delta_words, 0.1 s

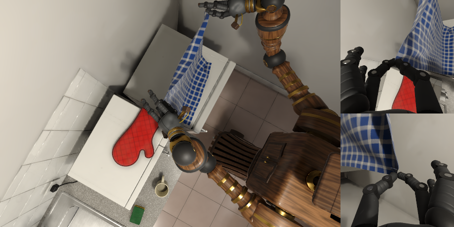R 164 820 490, -84 53 14, -52 -85 10, 0, tips 0 -8 145, 23 78 145, 0 7 147, -23 77 145. L -24 803 107, -29 59 76, 75 63 -20, 0, tips 0 4 143, 23 -77 145, 0 -6 148, -23 -78 145. Camera 1385, 0 100 8, 100 0 0

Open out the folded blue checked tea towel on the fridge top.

R left 30 down 19 away 16 cw 1 tipright 2 open 1t500532479i500500500m500454462r500501500 L left 45 down 18 away 22 tipnear 10 ccw 3 tipleft 1t500472480i500500500m500547460r500500500
